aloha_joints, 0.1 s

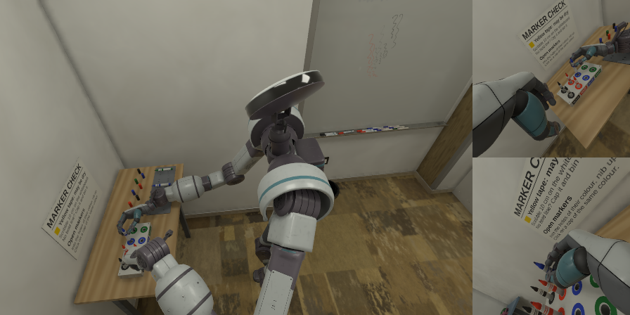R joints 29 16 -21 72 115 -36 -4, 761 -18 926, 5 100 0, 100 -5 0, 10, tips 21 47 153, 34 77 154, 10 78 154. L joints 36 53 -31 124 47 -77 28, 581 228 1044, 0 0 -100, -94 34 0, 40, tips 21 -28 153, 34 -88 154, 9 -88 154. Torso joints 567. Base. Camera 189 689 2056, -1 -72 -69, -100 6 -5
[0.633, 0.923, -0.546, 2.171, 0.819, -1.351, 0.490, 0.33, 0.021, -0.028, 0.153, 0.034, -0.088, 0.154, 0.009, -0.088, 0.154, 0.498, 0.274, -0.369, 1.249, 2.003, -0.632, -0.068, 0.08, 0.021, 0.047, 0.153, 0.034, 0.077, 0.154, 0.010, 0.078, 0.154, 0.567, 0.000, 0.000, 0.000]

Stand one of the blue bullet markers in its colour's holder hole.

[0.633, 0.923, -0.546, 2.171, 0.819, -1.350, 0.489, 0.34, 0.021, -0.028, 0.153, 0.034, -0.088, 0.155, 0.009, -0.087, 0.154, 0.497, 0.279, -0.378, 1.253, 2.001, -0.624, -0.036, 0.00, 0.022, 0.055, 0.151, 0.033, 0.073, 0.153, 0.009, 0.075, 0.153, 0.567, 0.000, 0.000, 0.000]
